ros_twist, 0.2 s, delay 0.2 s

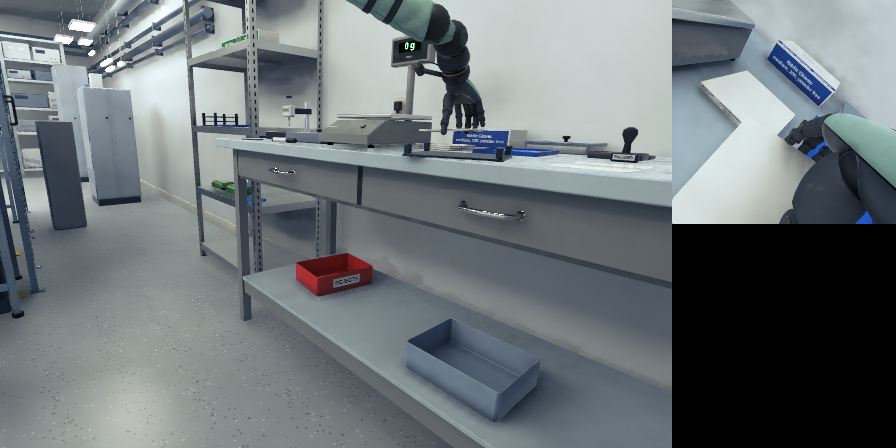R 421 -80 712, 3 2 -100, 98 20 3, 96, tips 15 -18 120, 27 113 120, 5 113 121, -17 113 118, -40 104 102. Base. Camera -480 -673 715, 62 74 -25, 77 -64 2

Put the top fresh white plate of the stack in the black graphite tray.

twist: {linear: {x: -0.130, y: -0.110, z: 0.001}, angular: {x: -0.01, y: 0.02, z: 0.16}}
gripper: {position: 0.096}
thumb: {thumb_x: 0.000, thumb_y: 0.000, thumb_z: 0.000}
index: {index_x: 0.000, index_y: 0.000, index_z: 0.000}
middle: {middle_x: 0.000, middle_y: 0.000, middle_z: 0.000}
ring: {ring_x: 0.000, ring_y: 0.000, ring_z: 0.000}
little: {little_x: 0.000, little_y: 0.000, little_z: 0.000}
cmd_vel: {linear: {x: 0.000, y: 0.000}, angular: {z: 0.00}}
